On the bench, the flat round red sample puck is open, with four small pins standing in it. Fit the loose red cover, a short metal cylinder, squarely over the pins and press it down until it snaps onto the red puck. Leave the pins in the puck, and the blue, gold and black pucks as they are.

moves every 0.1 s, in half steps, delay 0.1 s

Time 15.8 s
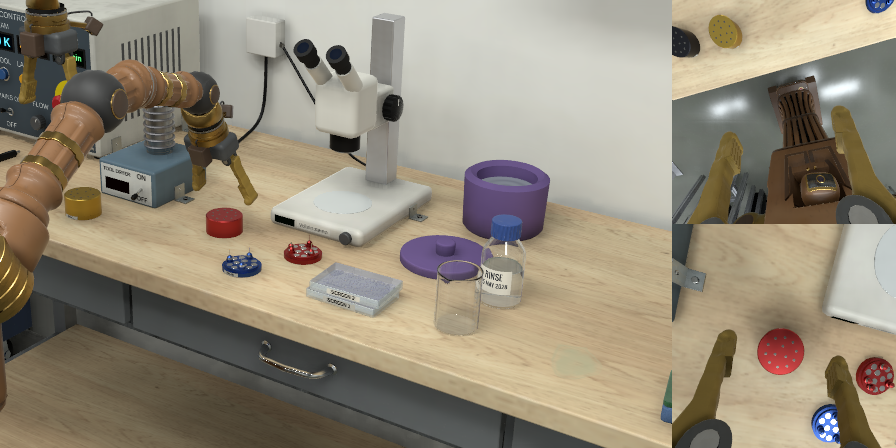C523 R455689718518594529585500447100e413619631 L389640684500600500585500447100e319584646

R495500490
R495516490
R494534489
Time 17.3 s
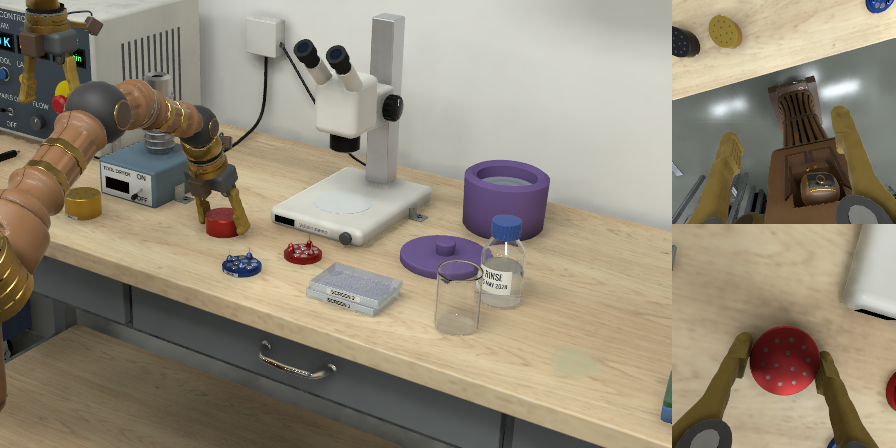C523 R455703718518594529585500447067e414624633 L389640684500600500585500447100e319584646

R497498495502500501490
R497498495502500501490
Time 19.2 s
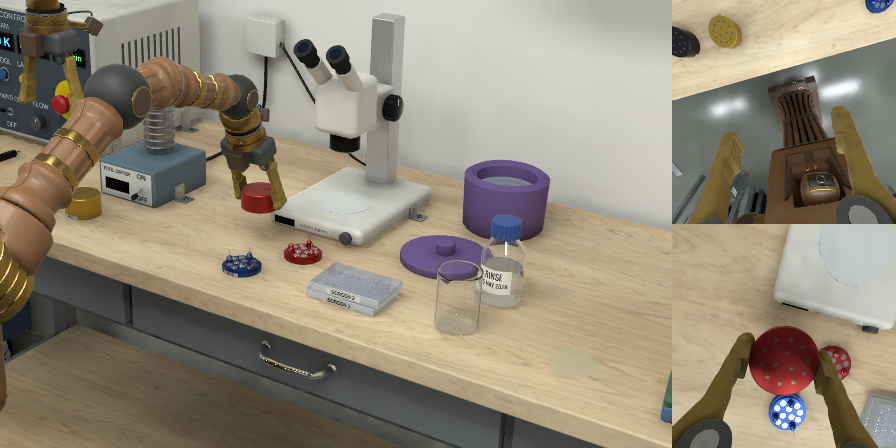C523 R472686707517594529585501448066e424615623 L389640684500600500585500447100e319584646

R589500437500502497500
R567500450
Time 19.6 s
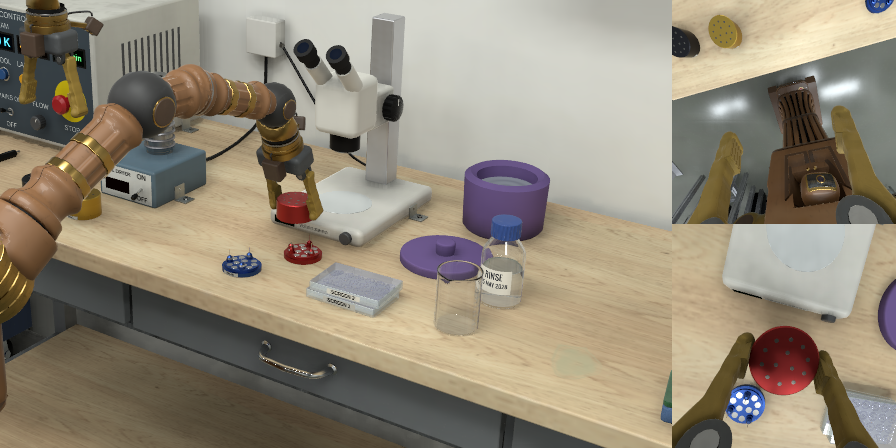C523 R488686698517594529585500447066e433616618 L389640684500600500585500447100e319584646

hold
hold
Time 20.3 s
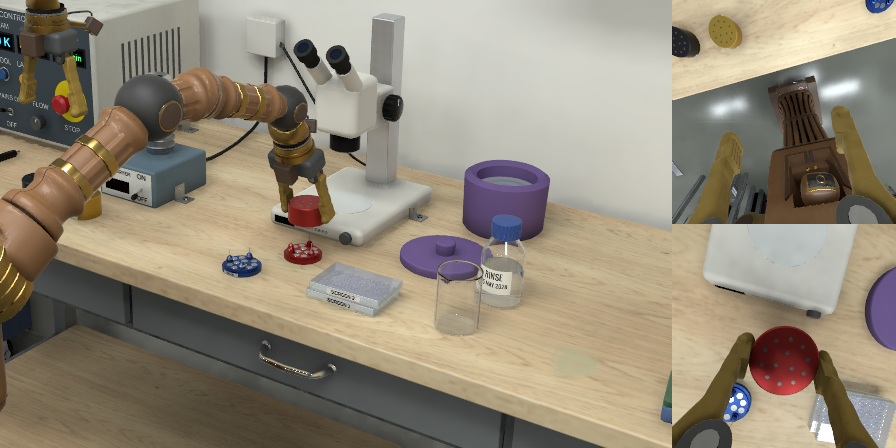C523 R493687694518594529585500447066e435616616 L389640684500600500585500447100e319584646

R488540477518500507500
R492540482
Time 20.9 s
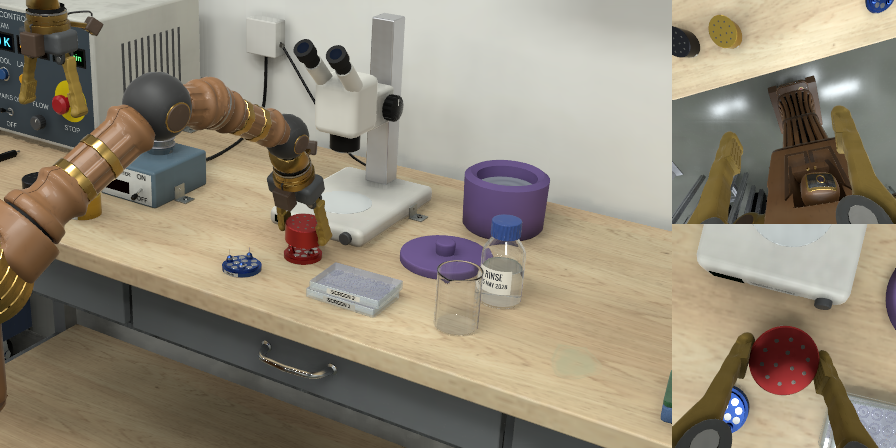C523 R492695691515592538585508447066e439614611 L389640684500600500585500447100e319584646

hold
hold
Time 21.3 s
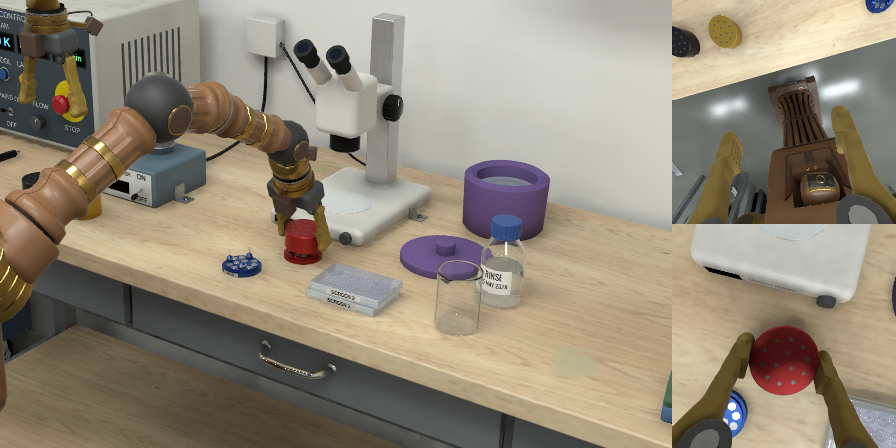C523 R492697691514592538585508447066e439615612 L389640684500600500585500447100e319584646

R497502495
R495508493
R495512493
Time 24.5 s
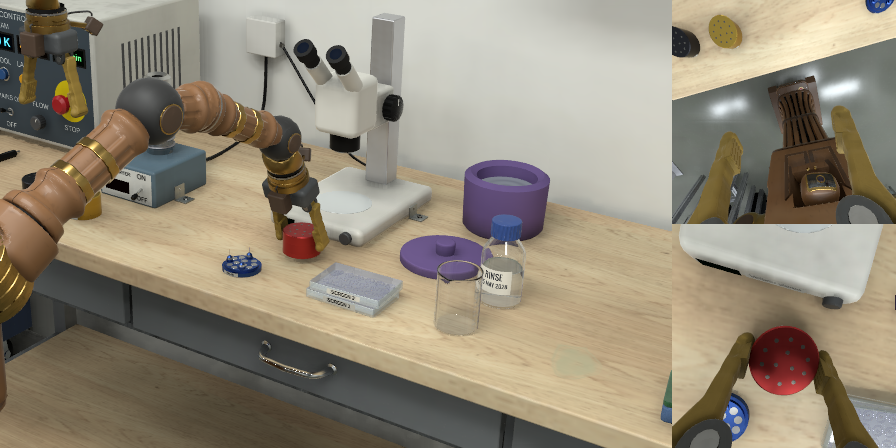C523 R491699693518594528585499447066e435618617 L389640684500600500585500447100e319584646

R497516495
R495512496
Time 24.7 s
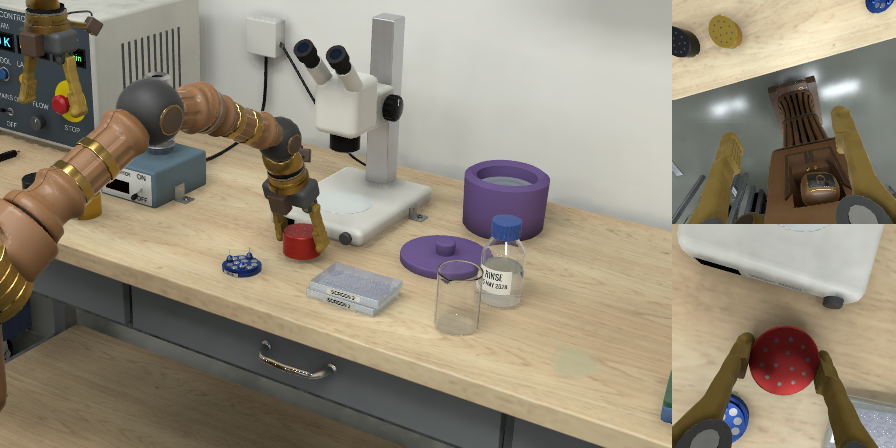C523 R491700693518594528585499447066e435618618 L389640684500600500585500447100e319584646

hold
hold
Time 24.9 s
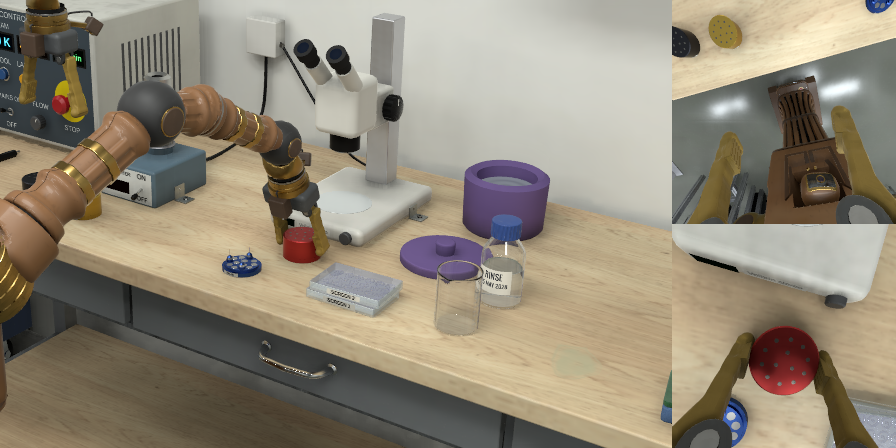C523 R491701693518594528585499447066e436619618 L389640684500600500585500447100e319584646

hold
R497500495498500499524
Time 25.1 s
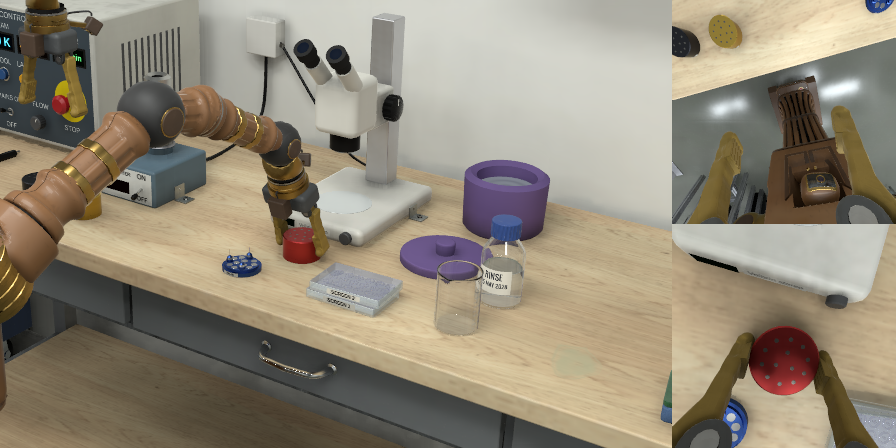C523 R491701693519594529585499447066e436619618 L389640684500600500585500447100e319584646

hold
hold
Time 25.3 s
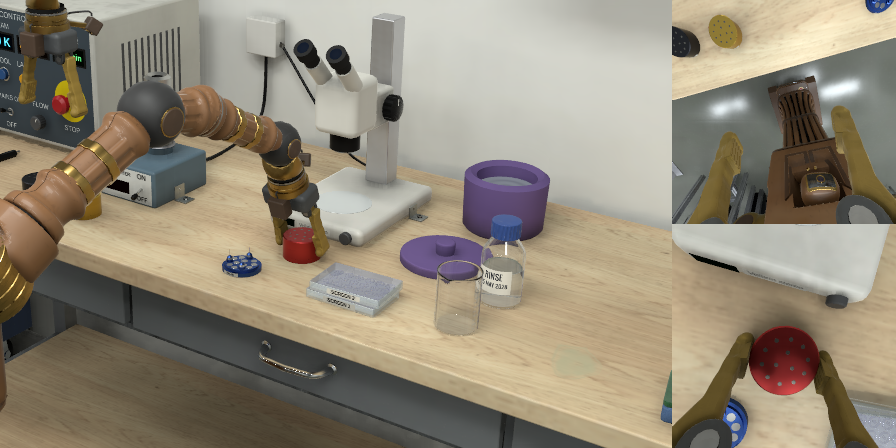C523 R491701693519594528585499447072e435619618 L389640684500600500585500447100e319584646

R497498495500500500500
R497496495
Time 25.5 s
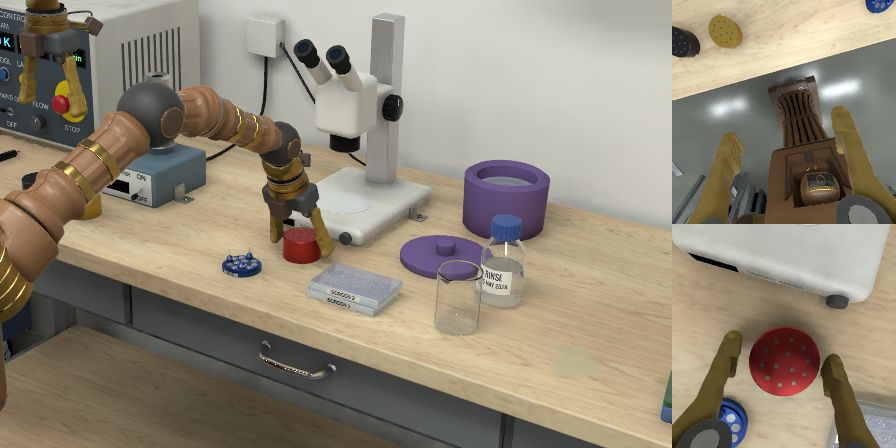C523 R491701693519594528585499447090e435619618 L389640684500600500585500447100e319584646

R497484495
R497464495
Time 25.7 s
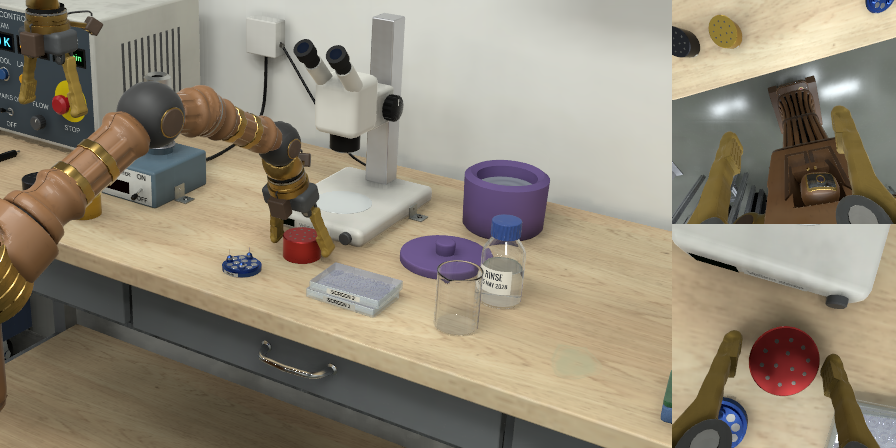C523 R491701693519594528585499447090e435619618 L389640684500600500585500447100e319584646

R495436493
R494414489
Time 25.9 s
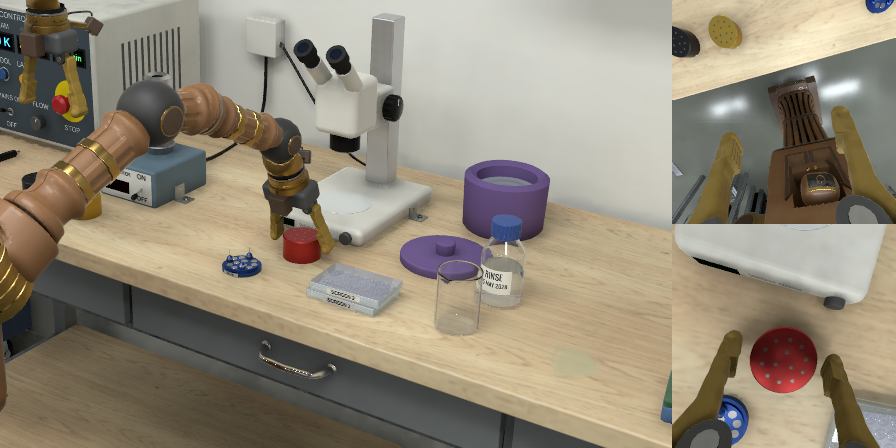C523 R491699693519594528585499447090e435619618 L389640684500600500585500447100e319584646

R487402481
R482402471
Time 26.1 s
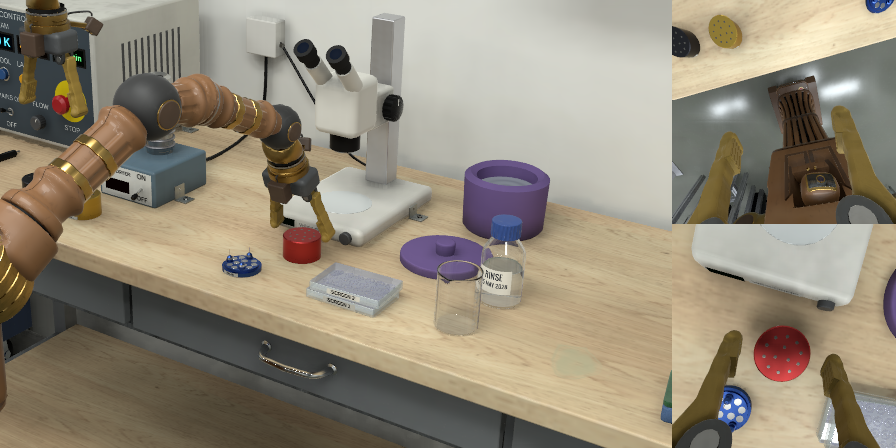C523 R491692693519594528585499447090e434616617 L389640684500600500585500447100e319584646

R479418466
R481438467
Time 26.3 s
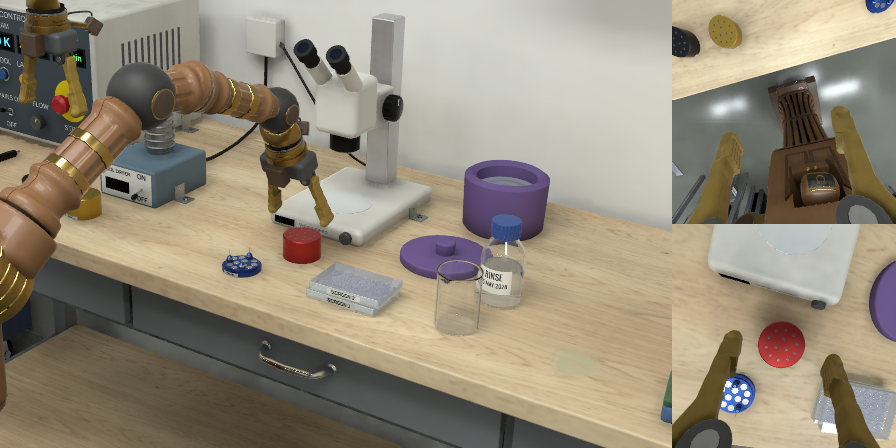C523 R490685691519594528585499447090e433612615 L389640684500600500585500447100e319584646

R486462477
R492480485
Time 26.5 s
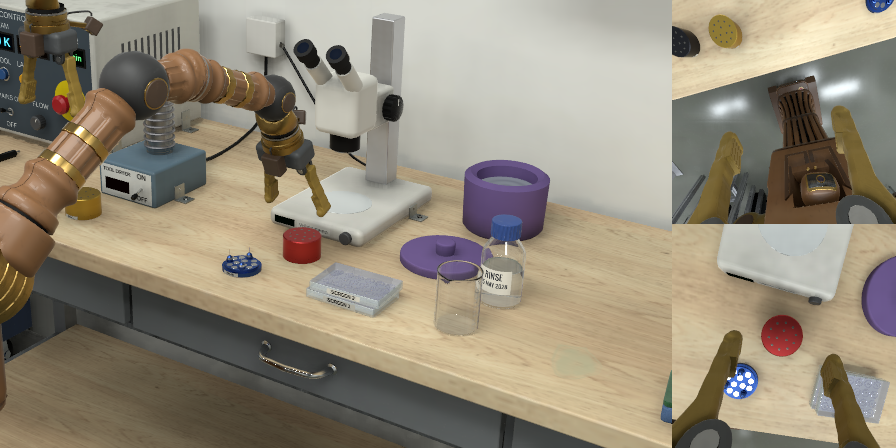C523 R488680689519594528585499447090e431607612 L389640684500600500585500447100e319584646

hold
hold
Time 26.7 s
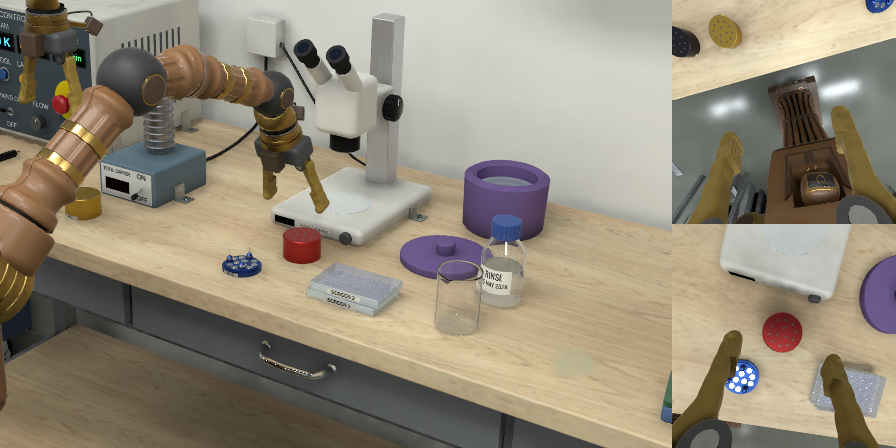C523 R488679688519594528585499447090e430606611 L389640684500600500585500447100e319584646

hold
hold
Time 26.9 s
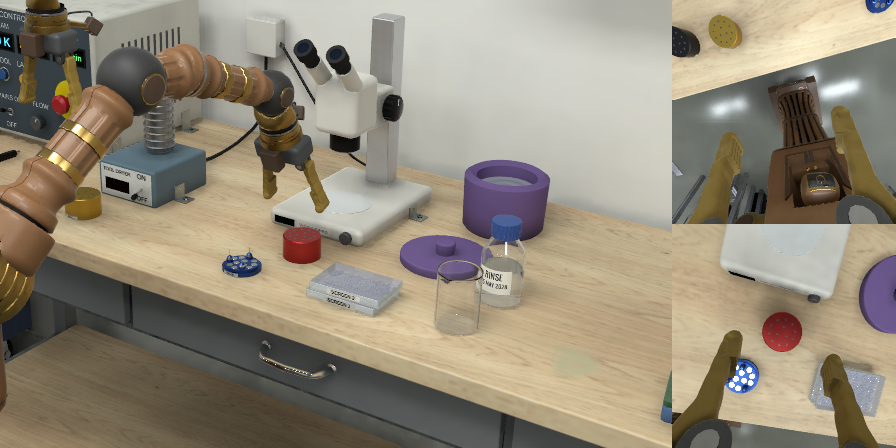C523 R488679688519594528585499447090e430605611 L389640684500600500585500447100e319584646

hold
hold
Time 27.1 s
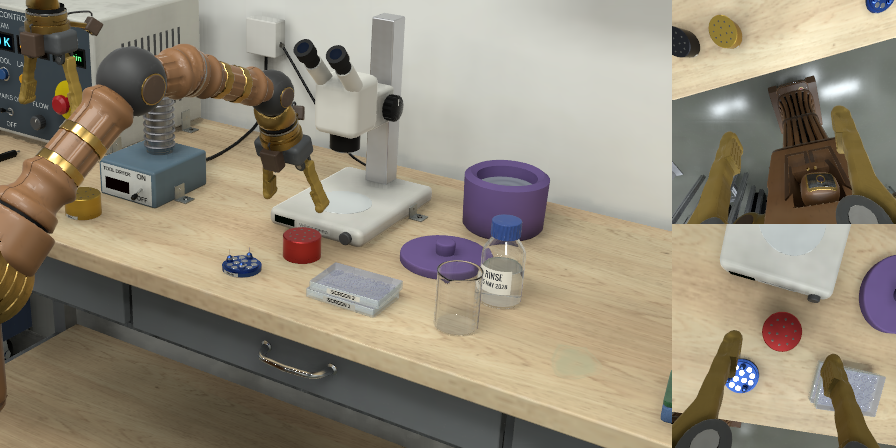C523 R488679688519594528585499447090e430605611 L389640684500600500585500447100e319584646

hold
hold
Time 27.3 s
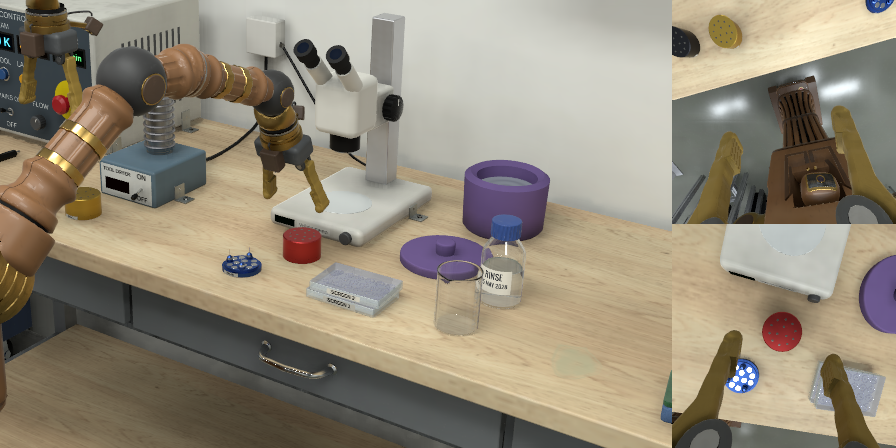C523 R488679688519594528585499447090e430605611 L389640684500600500585500447100e319584646

hold
hold
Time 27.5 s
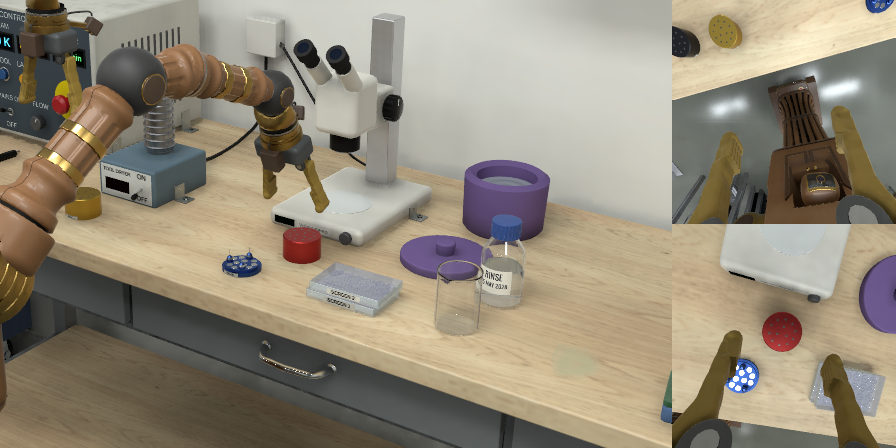C523 R488679688519594528585499447090e430605611 L389640684500600500585500447100e319584646

done
